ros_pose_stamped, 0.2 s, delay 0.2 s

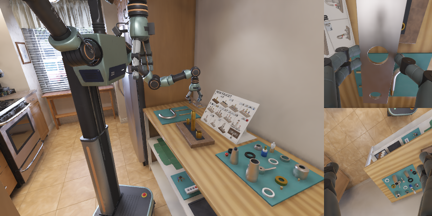R 380 -366 1430, 0 0 -100, 0 100 0, 126, tips 0 -75 146, 12 74 147, -12 74 147. L 575 349 1078, 0 3 -100, -92 -38 -1, 52, tips 0 35 145, 12 -34 146, -12 -34 146. Base. Camera 524 -860 1498, -16 92 -37, 99 16 -5
right_pose: {position: {x: 0.3799, y: -0.3660, z: 1.4302}, orientation: {x: 0.000, y: -1.000, z: 0.000, w: 0.001}}
right_gripper: {position: 0.1261}
right_thumb: {thumb_x: 0.0000, thumb_y: -0.0749, thumb_z: 0.1456}
right_index: {index_x: 0.0115, index_y: 0.0736, index_z: 0.1467}
right_middle: {middle_x: -0.0115, middle_y: 0.0736, middle_z: 0.1467}
left_pose: {position: {x: 0.5755, y: 0.3489, z: 1.0781}, orientation: {x: -0.832, y: 0.555, z: 0.008, w: 0.011}}
left_gripper: {position: 0.0517}
left_thumb: {thumb_x: 0.0000, thumb_y: 0.0346, thumb_z: 0.1448}
left_index: {index_x: 0.0115, index_y: -0.0342, index_z: 0.1462}
left_middle: {middle_x: -0.0115, middle_y: -0.0342, middle_z: 0.1463}
base: {forward: 0.0000, left: 0.0000, turn_left: 0.000}

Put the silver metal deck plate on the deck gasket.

right_pose: {position: {x: 0.3798, y: -0.3663, z: 1.4301}, orientation: {x: 0.000, y: -1.000, z: 0.000, w: 0.001}}
left_pose: {position: {x: 0.5878, y: 0.2868, z: 1.0799}, orientation: {x: -0.831, y: 0.556, z: 0.008, w: 0.010}}
left_gripper: {position: 0.0368}
left_thumb: {thumb_x: 0.0000, thumb_y: 0.0060, thumb_z: 0.1358}
left_index: {index_x: 0.0115, index_y: -0.0115, index_z: 0.1404}
left_middle: {middle_x: -0.0115, middle_y: -0.0115, middle_z: 0.1411}
base: {forward: 0.0000, left: -0.0001, turn_left: 0.000}
